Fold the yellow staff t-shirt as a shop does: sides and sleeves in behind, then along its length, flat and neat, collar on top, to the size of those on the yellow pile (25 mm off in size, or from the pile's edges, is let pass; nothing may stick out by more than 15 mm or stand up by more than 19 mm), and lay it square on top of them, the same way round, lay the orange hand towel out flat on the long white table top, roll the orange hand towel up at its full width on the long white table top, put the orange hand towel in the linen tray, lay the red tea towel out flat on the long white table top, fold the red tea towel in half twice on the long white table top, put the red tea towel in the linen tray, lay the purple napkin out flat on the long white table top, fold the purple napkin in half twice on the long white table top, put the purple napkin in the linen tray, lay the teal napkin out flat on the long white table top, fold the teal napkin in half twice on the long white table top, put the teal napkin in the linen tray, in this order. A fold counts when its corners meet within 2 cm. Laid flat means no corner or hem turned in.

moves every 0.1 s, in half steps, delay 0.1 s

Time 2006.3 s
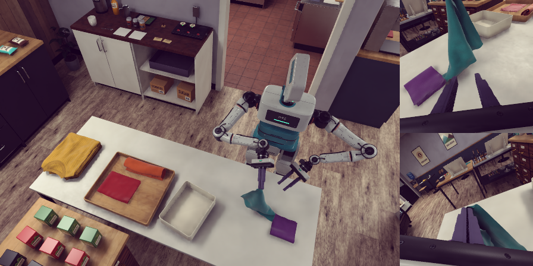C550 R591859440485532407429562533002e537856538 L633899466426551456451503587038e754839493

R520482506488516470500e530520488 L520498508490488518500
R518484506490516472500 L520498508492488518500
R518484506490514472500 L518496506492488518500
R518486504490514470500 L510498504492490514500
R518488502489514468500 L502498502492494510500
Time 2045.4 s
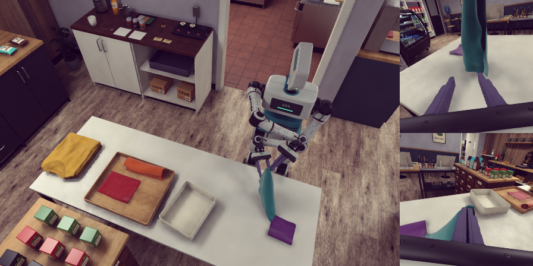C550 R609862474426531441438502579002e591821541 L614916491516535407401500483056e680894546

L503506470
L505504470
L504504472
L492502480
L482502488
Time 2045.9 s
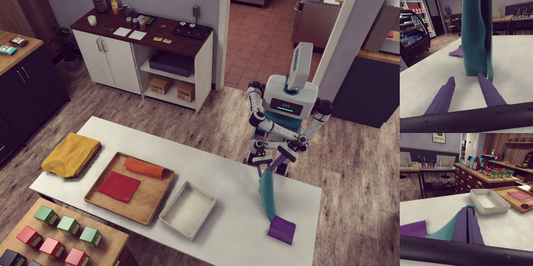C550 R609862474426531441438502579002e591821541 L615917483516534407401501483056e680893544

L476500494
L476500496
L476498494
L476500494
L478500496
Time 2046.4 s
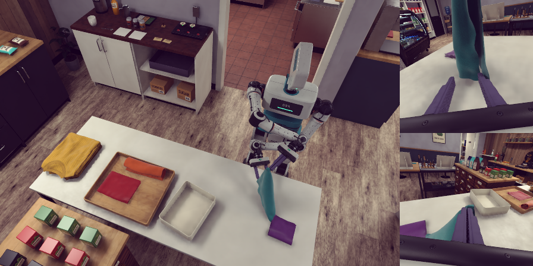C550 R609862474426531441438502579002e591821541 L608917481516534407401500483056e673890544

L478500496
L486500496
hold
hold
hold
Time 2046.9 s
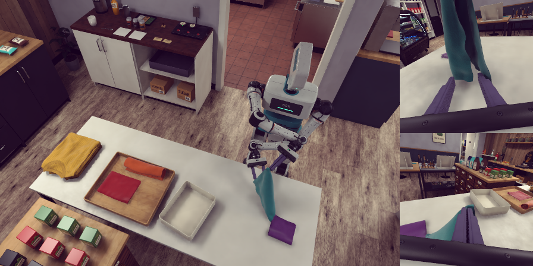C550 R609862474426531441438502579002e591821541 L605917480516534407401500483056e670889545

hold
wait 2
R498504506 L500502500
R496508510e498496500 L500504500
R496510510e498494500 L498504500
R498508510e498492502 L498504500
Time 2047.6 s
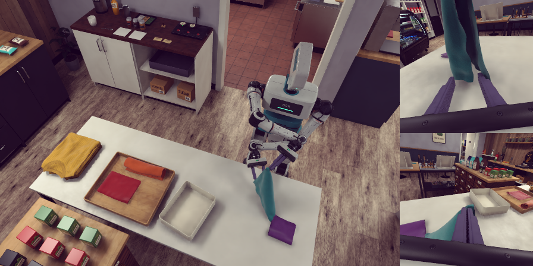C550 R608863475426531441438502579002e591820541 L605918480516534407401500483056e670888545

R498508512e498492502 L498506500
R498508510e500494500 L500506498500500500504
R496508510e498494500 L500502500
R498510512e500496500 L500506502
R498510512e500496500 L498506500
